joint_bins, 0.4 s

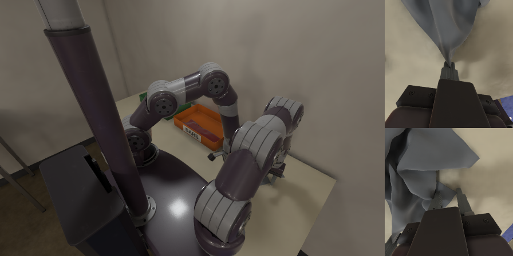R joints -5 49 29 77 0 25 -8, 489 -153 13, 0 0 -100, 23 -97 0, 38. L joints -33 43 19 104 -1 14 -7, 365 -7 47, 0 0 -100, -65 -76 0, 2. Torso joints 801. Base. Camera -124 -299 760, 53 57 -62, 72 -69 -3

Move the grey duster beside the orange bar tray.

128 127 129 129 128 126 128 78 128 128 128 128 128 128 128 0 128 128 128 128
